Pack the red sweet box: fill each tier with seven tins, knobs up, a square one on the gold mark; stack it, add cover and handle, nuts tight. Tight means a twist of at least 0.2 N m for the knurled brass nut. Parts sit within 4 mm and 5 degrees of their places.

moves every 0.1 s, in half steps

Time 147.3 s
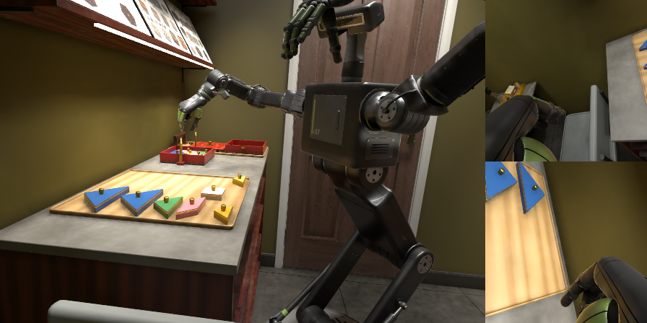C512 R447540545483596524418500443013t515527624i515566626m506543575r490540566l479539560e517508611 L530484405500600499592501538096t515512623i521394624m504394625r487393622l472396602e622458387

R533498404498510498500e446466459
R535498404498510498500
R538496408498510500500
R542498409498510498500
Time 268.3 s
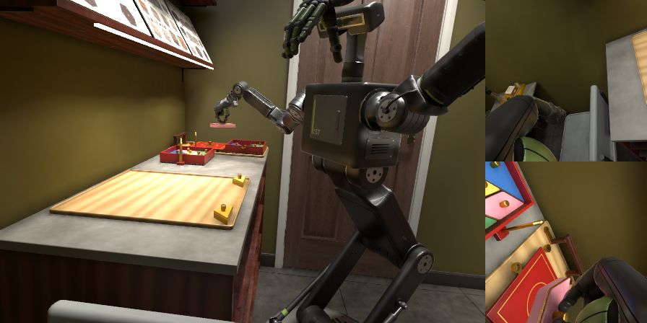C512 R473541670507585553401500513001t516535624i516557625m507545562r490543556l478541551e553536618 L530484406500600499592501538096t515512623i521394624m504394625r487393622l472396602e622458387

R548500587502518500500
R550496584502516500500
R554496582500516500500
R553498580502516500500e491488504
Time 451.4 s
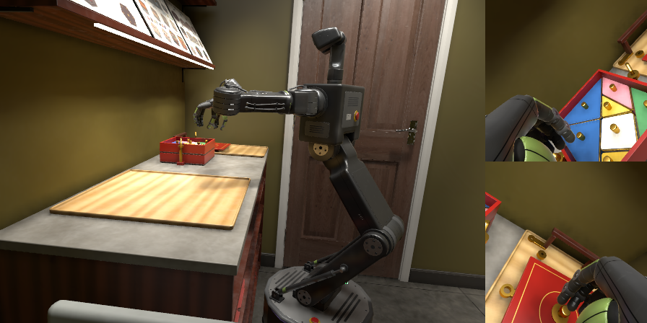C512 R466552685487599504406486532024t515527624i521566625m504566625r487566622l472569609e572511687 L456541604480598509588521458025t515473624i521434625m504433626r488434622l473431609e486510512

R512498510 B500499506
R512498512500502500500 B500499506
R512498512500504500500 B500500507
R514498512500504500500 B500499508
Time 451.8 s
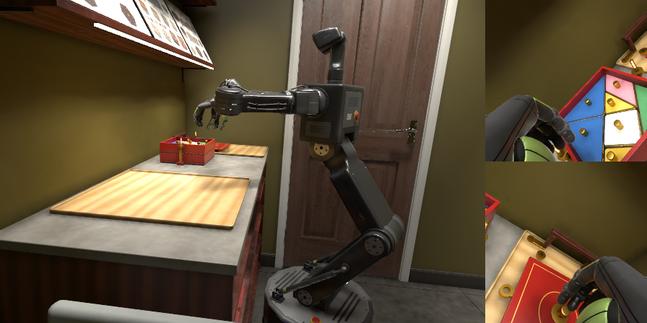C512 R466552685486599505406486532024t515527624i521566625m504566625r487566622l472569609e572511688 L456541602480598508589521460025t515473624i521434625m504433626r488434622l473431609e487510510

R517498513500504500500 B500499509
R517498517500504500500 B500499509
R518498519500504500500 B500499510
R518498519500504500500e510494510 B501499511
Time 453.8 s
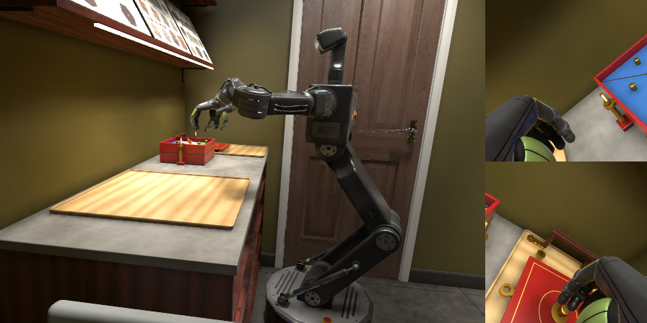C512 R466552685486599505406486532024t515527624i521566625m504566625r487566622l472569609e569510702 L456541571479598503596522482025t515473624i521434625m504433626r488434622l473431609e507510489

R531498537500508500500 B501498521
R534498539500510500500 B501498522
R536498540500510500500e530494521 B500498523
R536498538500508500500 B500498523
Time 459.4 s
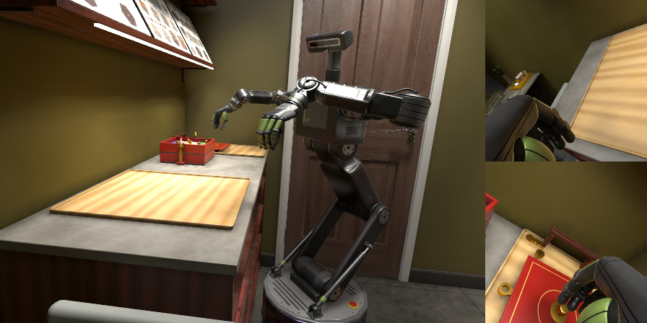C512 R466552686487599504407486533024t515527624i521566625m504566625r487566622l472569609e561509719 L518541474484598486575521562025t515473624i521434625m504433626r488434622l473431609e614511462

R512498512500502500500 B500500507
R510498510500502500500 B500500506
R508498509500504500500 B500499506
R507496507 B500499505
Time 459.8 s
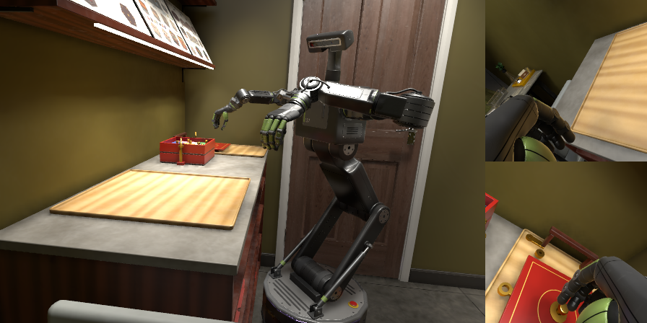C512 R467552686486599504407486533024t515527624i521566625m504566625r487566622l472569609e561509719 L520541473484598485574522564025t515473624i521434625m504433626r488434622l473431609e616511462

R505498505 B500500504
R505498503
R504498501 B500500502
R504498501
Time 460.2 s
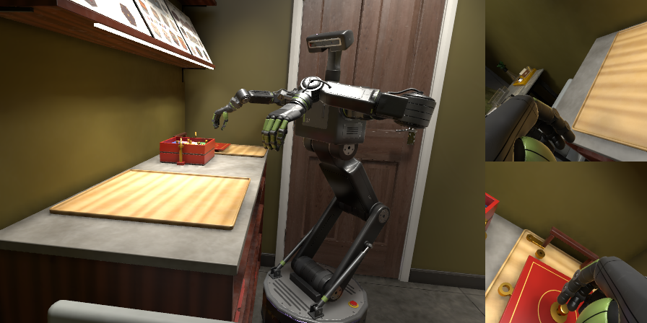C512 R467552686486599504406486532024t515527624i521566625m504566625r487566622l472569609e561508719 L521541472484598485573522564025t515473624i521434625m504433626r488434622l473431609e617511462

hold
hold
R500498500
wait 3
Rt500498501i500504501m500501501
Rt500488502i501515503m500509502r501493496l501497500
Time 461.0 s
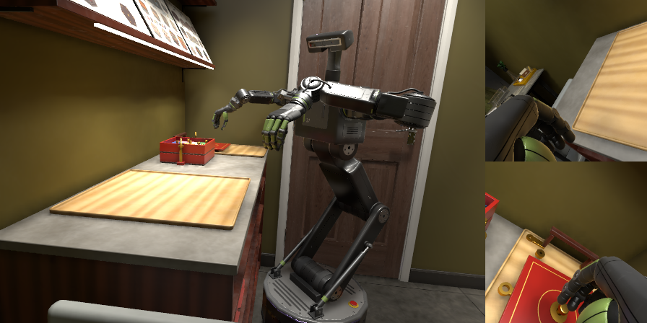C512 R467552686486599504406486532025t515527625i521567626m504566625r487566622l472569609e562508719 L521541472484598485574522564025t515473624i521434625m504433626r488434622l473431609e617511463

Rt500474501i502528501m501522502r502480482l504484493
Rt500468499i502530499m502528502r503473462l507470475
Rt500472497i502525496m502531498r502481455l506473459
Rr501494468l502488460
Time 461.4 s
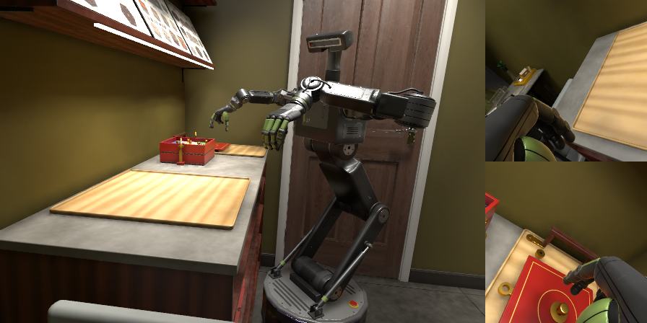C512 R467552686486599504406486532088t515495625i523601626m506595628r490539585l479540585e562508719 L521541472484598485574522564025t515473624i521434625m504433626r488434622l473431609e617511462

Rr500502485l500498478
Rr500500495l500501491
Rr500500495l500500497
R498500502t500514501i500490500m500489500r500500496
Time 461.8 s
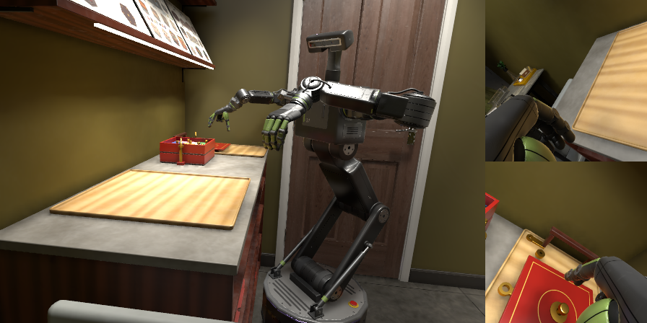C512 R467552686486599504406486532096t515488623i523603625m506606625r490539569l479538561e562508719 L521541472484598485574522564025t515473624i521434625m504433626r488434622l473431609e617511463

R494504509t500516501i500489500m500488500
R487512519500500498500t500514501i500489500m500488500
R481520528499500496500t500511500i501490500m500488500
R474526535499500494500t500513500i500488500m500488500
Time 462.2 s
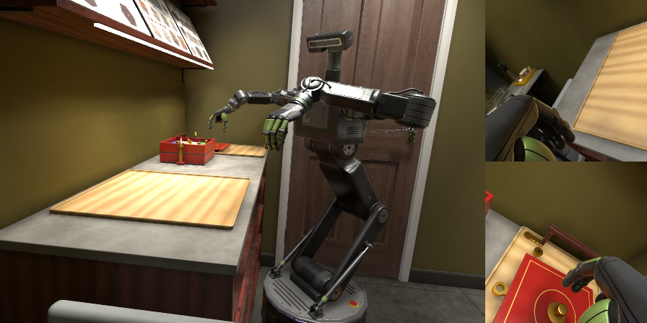C512 R464555690488599504406487532071t515505625i523590626m506592625r490540566l478539560e561508719 L521541472484598485574522564025t515473624i521434625m504433626r488434622l473431609e617511462

R470530538499500494500t500513500i500489500m500488500
R472532538499500496500t500511500i500489500m500488500
R476530533499500496500t500501500i500499500m500499500
R479526528t501510498i500494499m500495499r500500498l501501498
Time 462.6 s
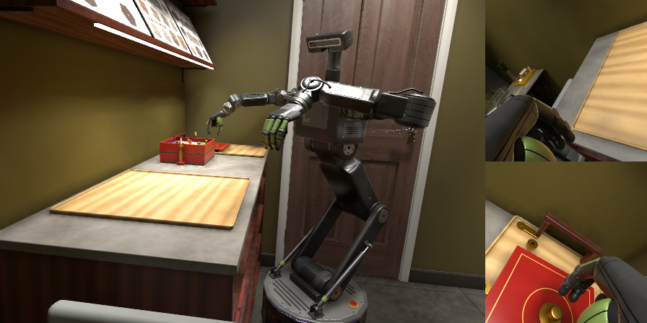C512 R458562698492600503406492532044t515518625i524577626m506578625r490540566l478539560e556508718 L521541473484598485574522564025t515473624i521434625m504433626r488434622l473431609e617511462

R482524524500500498500t500500499i500498500m500499500r500501500l501500500
R485522519500500498500t501511498i500491499m500492499r500500499l500500499
R487522517500500498500t500498501i500498501m500498501r500500501l500500501
R488522514500500498500t500507499i500496499m500497499r500500499l500501500
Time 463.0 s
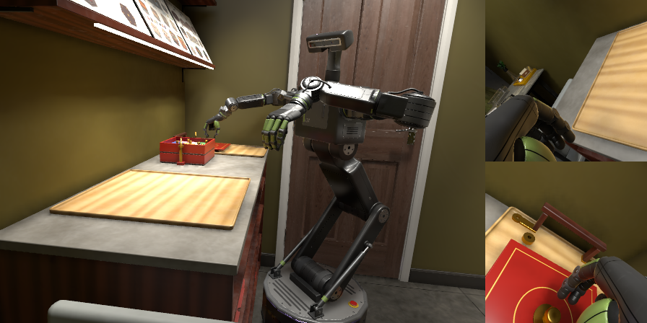C512 R454568703494600502406494532032t516525623i524571625m506573625r490540565l479539559e553508718 L521541473484598485574522564025t515473624i521434625m504433626r488434622l473431609e617511462

R492520510t499495501i500502500m500500501r500500501l500500501
R497518505
R500514502e498508500
R502514500500500500500
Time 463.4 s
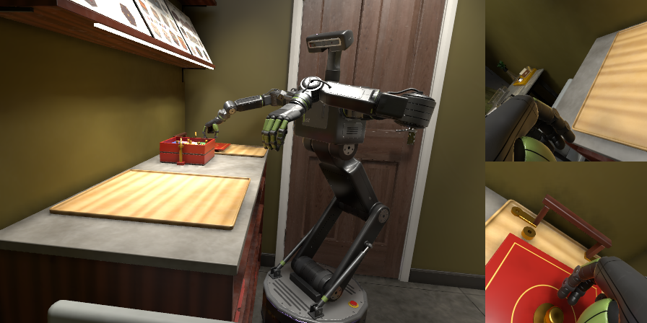C512 R453572704495600502405495532037t515521624i524573625m506574626r490540566l478539560e551508717 L521541473484598485574522564025t515473624i521434625m504433626r488434622l473431609e617511462

R502512498
R502512498
R502510498
R502506498
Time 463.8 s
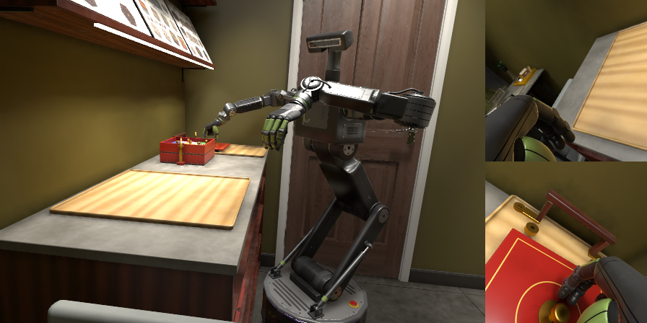C512 R453575704495600502405495532038t515520624i524573625m506574626r490540566l478539560e550509717 L521541473484598485574522564025t515473624i521434625m504433626r488434622l473431609e617511462

R502504500
R502504500
R502504498
R500502498
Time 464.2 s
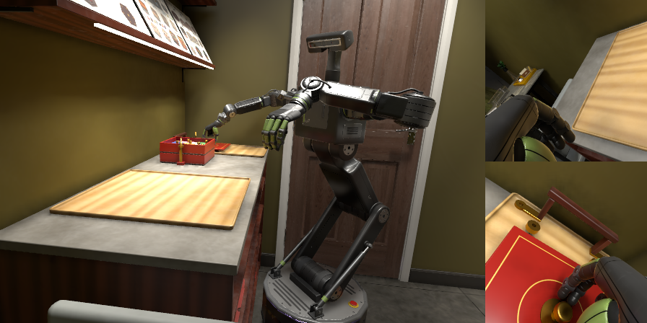C512 R453577704495600502405495532038t515520624i524573625m506574626r490540566l478539560e550509717 L521541473484598485574522564025t515473624i521434625m504433626r488434622l473431609e617511462

R500500500
hold
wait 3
R502498498
R501496496
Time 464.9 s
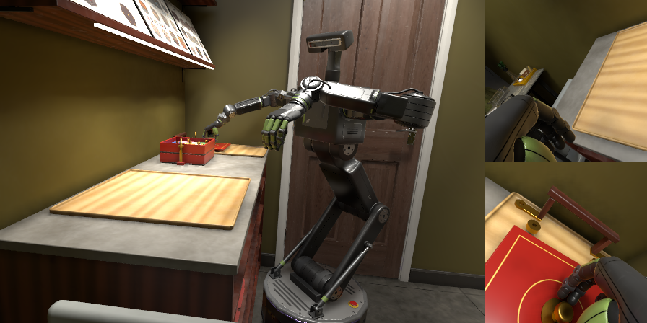C512 R453577704495600502405495532038t515520624i524573625m506574626r490540566l478539560e550509717 L521541473484598485574522564025t515473624i521434625m504433626r488434622l473431609e617511462

hold
hold
hold
R502498500t500505500i500496500m500494499
R502500500
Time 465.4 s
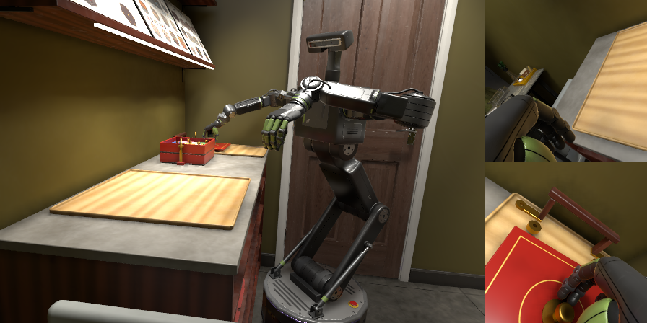C512 R453577704495600502405495532034t515522624i524571625m506571625r490540566l478539560e550509717 L521541473484598485574522564025t515473624i521434625m504433626r488434622l473431609e617511462

Rt500505500i500496500m500494500
Rt500504500i500496500m500496500
Rt500504500i500496500m500496500
Rt500504500i500496500m500495500
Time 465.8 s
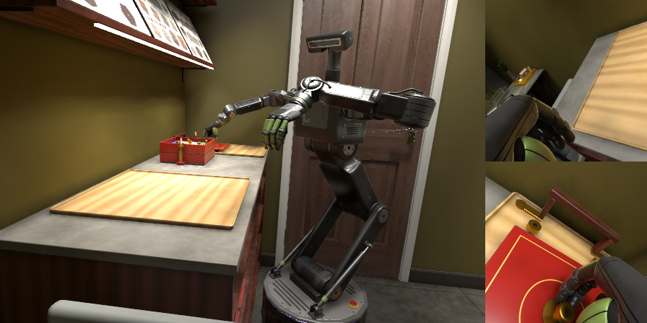C512 R453577704495600502405495532024t515527624i524567625m506565625r490540566l478539560e549509717 L521541473484598485574522564025t515473624i521434625m504433626r488434622l473431609e617511462

Rt500504500i500496500m500495500
Rt500504500i500496500m500495500
Rt500504500i500496500m500495500
Rt500504500i500496500m501500500
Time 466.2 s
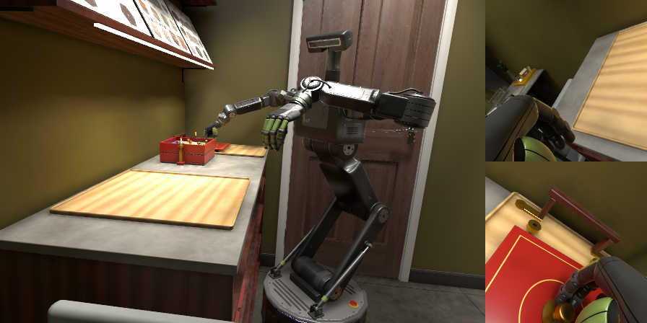C512 R453577704495600502405495532015t515532624i524562625m506561626r490540566l478539560e549509717 L521541473484598485574522564025t515473624i521434625m504433626r488434622l473431609e617511462

Rt500504500i500495500
Rt500504499i500498500m500496499
R502496500t501511496i499496498m499491497r500500497l501500498
Rt502515495i498493497m499489496
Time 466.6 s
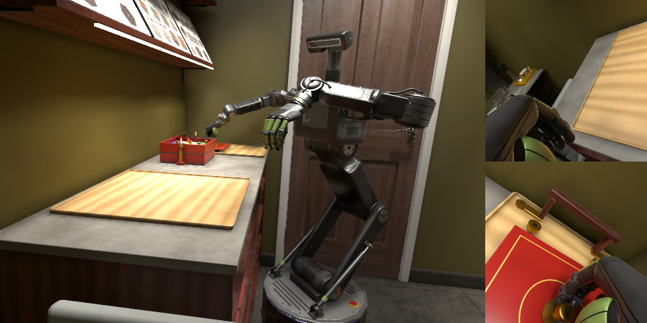C512 R453577704495600502405495532012t515533624i524560625m506560626r490540565l479539559e549509717 L521541473484598485574522564025t515473624i521434625m504433626r488434622l473431609e617511462

R502494500t502515495r500500497l501501497
R502490500t502516495i499493498r500500497l501500497
R502486498t502517495i499492498m500490496r500500497
R502484498t501519493i499491497m500490495r500500497l500500498
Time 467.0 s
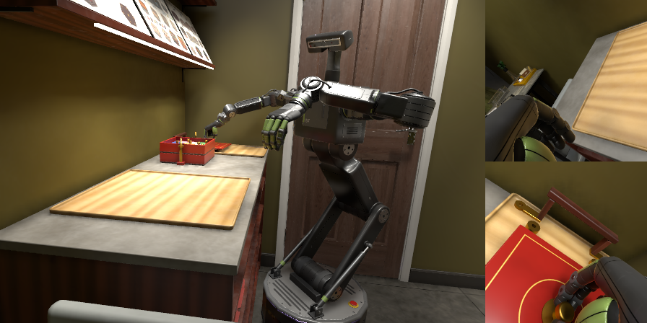C512 R453576704495600502405495532011t516534624i524560625m506559626r490540561l479539556e550509717 L521541473484598485574522564025t515473624i521434625m504433626r488434622l473431609e617511462

R502484498t501521492i498490496m500488494r500500497l500500498
R502482498t501522491i498489496l500500498
R502484498i498490496r500501497l500501498
R502486500l500501498
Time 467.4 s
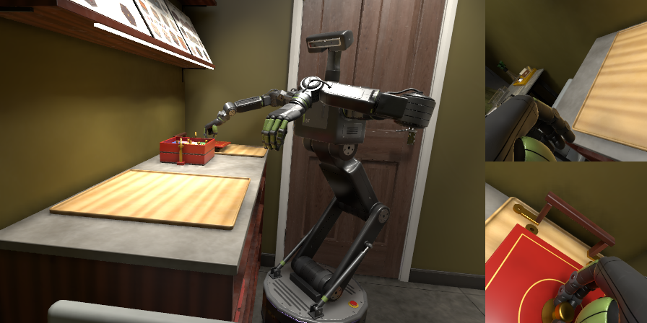C512 R453574704495600502405495532011t516534624i524560625m507559626r490540558l479540553e550508717 L521541473484598485574522564025t515473624i521434625m504433626r488434622l473431609e617511462

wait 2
Rt501522492r499501499l500501499
R502494498
hold
Rr500502499l500501499
hold
R504494497
R504490497
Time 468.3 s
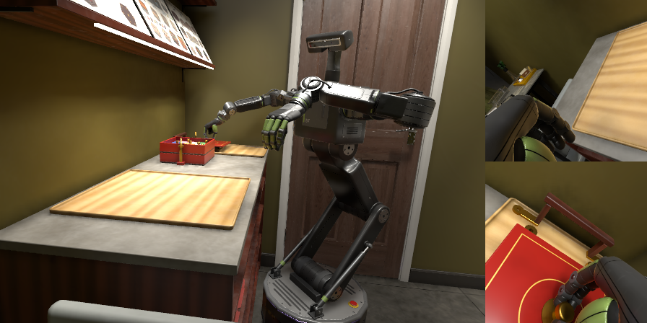C512 R453573704495600502405495532011t516534624i524559625m507559626r490543556l478542551e550508717 L521541473484598485574522564025t515473624i521434625m504433626r488434622l473431609e617511462

R502482498
R502474498
R502466498
R502464498
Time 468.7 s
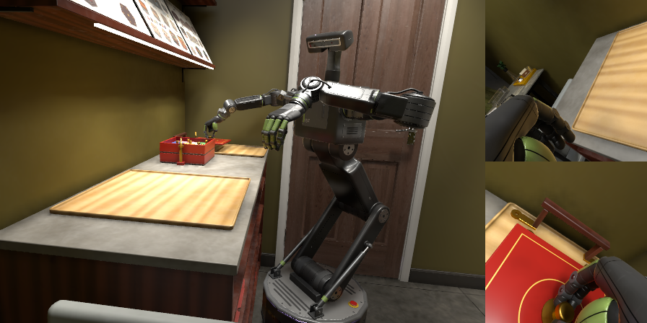C512 R453569704495600502405495532011t516534624i524559625m507559626r490543556l478542551e551508717 L521541473484598485574522564025t515473624i521434625m504433626r488434622l473431609e617511463

R501462496
R501462496
R501460494
R502458491
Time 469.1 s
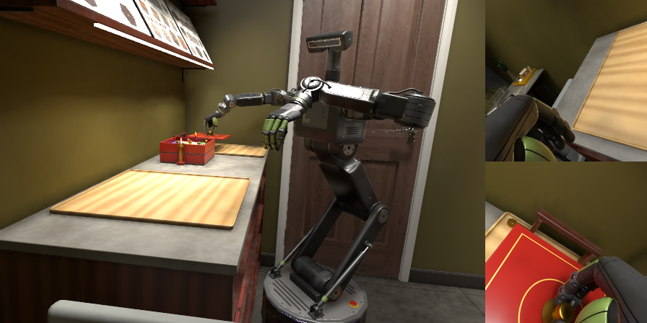C512 R452563703495600502405495532011t516534624i524559625m507559626r490543556l478542551e552508717 L521541473484598485574522564025t515473624i521434625m504433626r488434622l473431609e617511462

R500454490e498506500
R500452488502500500500e492508499
R497452484
R497452482504500499500
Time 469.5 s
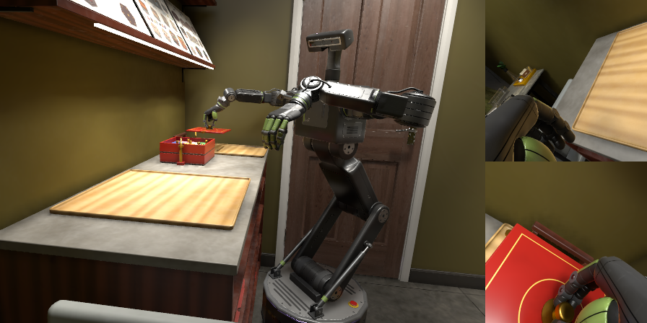C512 R452552701495600503405495532011t516534624i524559625m507559626r490543556l478542551e551508717 L521541473484598485574522564025t515473624i521434625m504433626r488434622l473431609e617510462

R496456480
R498462478502498500500
R498468478
R496472476
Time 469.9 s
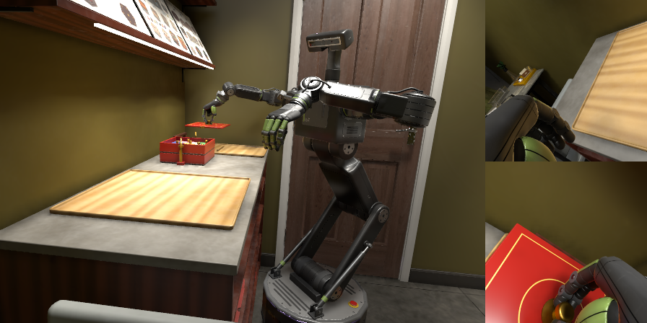C512 R451545697496600504405495531011t516534624i524559625m507559626r490543556l478542551e547508717 L521541473484598485574522564025t515473624i521434625m504433626r488434622l473431609e617510462

R495476470
R493478465
R493480461500498500500
R493482461
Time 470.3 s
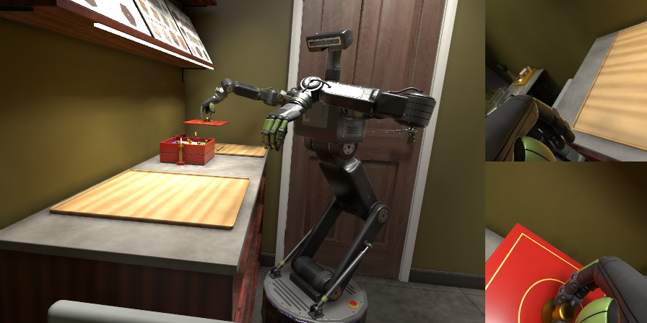C512 R449541690496600504405495531011t516534624i524559625m507559626r490543556l478542551e542508715 L521541473484598485574522564025t515473624i521434625m504433626r488434622l473431609e617510462

R492486457
R492488455
R492492455500498500500
R491494453
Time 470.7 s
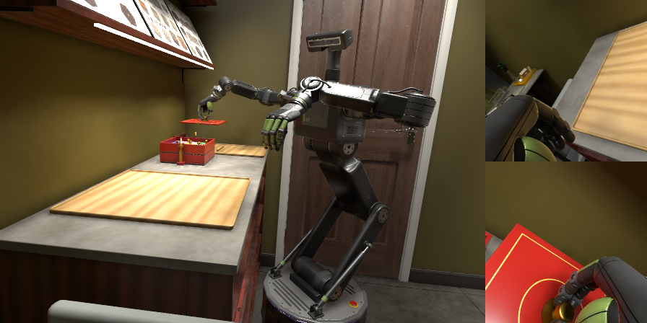C512 R447540681496600504405495530011t516534624i524559625m507559625r490543556l478542551e536508713 L521541472484598485574522564025t515473624i521434625m504433626r488434622l473431609e617510462

R491496453
R491496449
R490496447500498500500
R490494445
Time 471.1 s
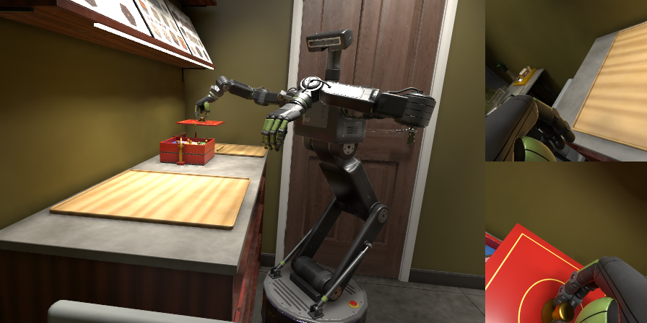C512 R444540670496600504404495529011t516534624i524559625m507559625r490543556l478542551e528508709 L520541472484598485574521564025t515473624i521434625m504433626r488434622l473431609e617510462

R490494445
R490496445500498500500
R491496449
R494494454
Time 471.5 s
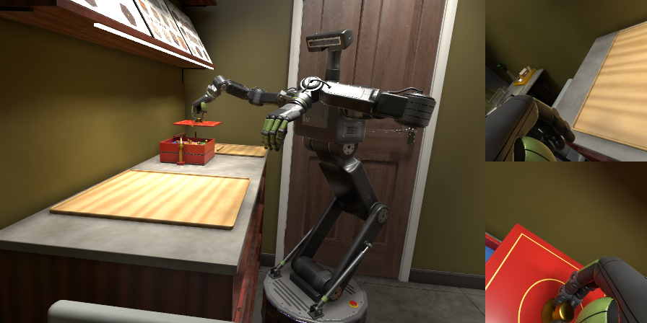C512 R441540658496600504404495528011t516534624i524559625m507559625r490543556l478542551e520508704 L520541472484598485574521564025t515473624i521434625m504433626r488434622l473431609e617510462

R494494458
R495496460500498502500
R493496463i498491497
R493496463
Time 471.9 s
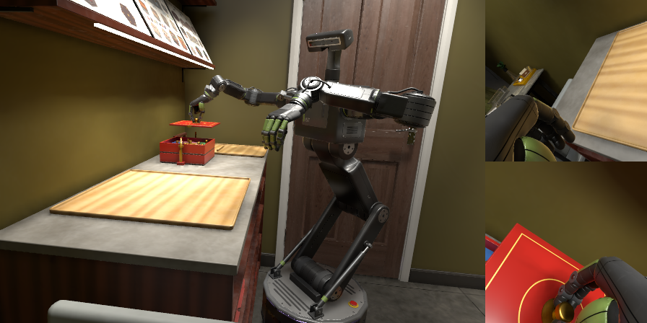C512 R439540650496600504404495527011t516534624i524559625m507559625r490543556l478542551e514509700 L521541472484598485574521564025t515473624i521434625m504433626r488434622l473431609e617510462

R493498465
R494498469
R498498476
R499496484
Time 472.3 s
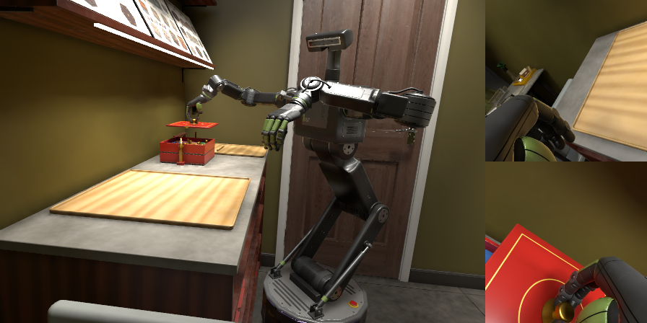C512 R437540643496600504404495527011t516534624i524560625m507559626r490543556l478542551e509509695 L520541472484598485574521564025t515473624i521434625m504433626r488434622l473431609e618510462

R500496490
hold
hold
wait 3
R504496501
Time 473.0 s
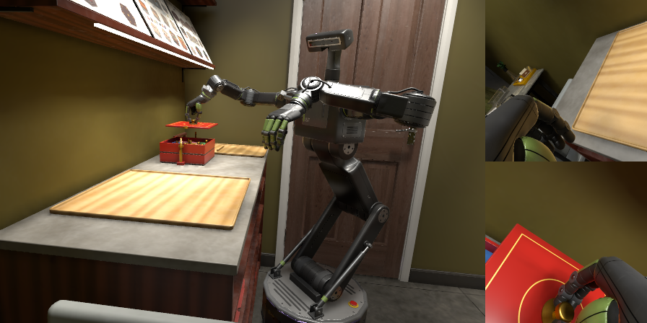C512 R437540642496600504404495527011t516534624i524560625m507559626r490543556l478542551e509509694 L521541472484598485574521564025t515473624i521434625m504433626r488434622l473431609e618510462

hold
hold
hold
R503496493e495510493 Le498510500
R502496487
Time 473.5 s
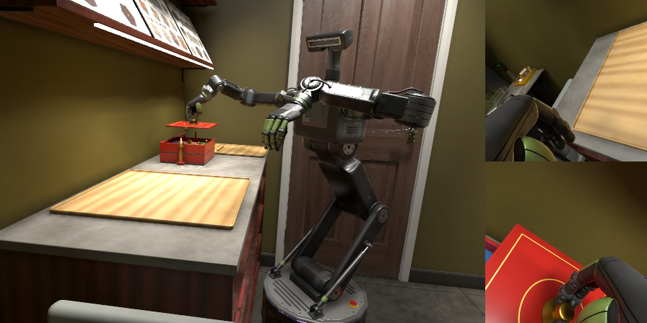C512 R437541642496600504404495527011t516534624i524560625m507559626r490543556l478542551e508510694 L521541472484598485573522564025t515473624i521434625m504433626r488434622l473431609e617511462

R500496480
R499494472
R498500466
R497500462
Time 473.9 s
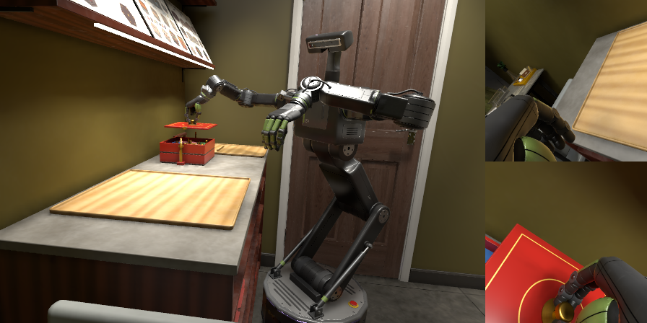C512 R436541636496600504404495527011t516534624i524560625m507559626r490543556l478542551e505511690 L521541472484598485573521564025t515473624i521434625m504433626r488434622l473431609e617511463

R497500464
R498500466
R499500472498498500500
R500500478
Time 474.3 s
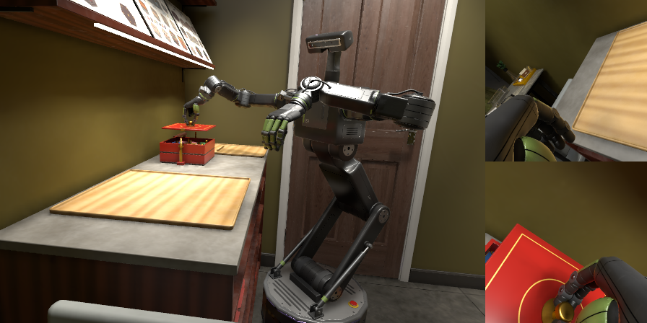C512 R435542629496600504404495527011t516534624i524560625m507559626r490543556l478542551e501511685 L521541472484598485574521564025t515473624i521434625m504433626r488434622l473431609e617511462

R501502484
R500504488
R500506490
R502508489
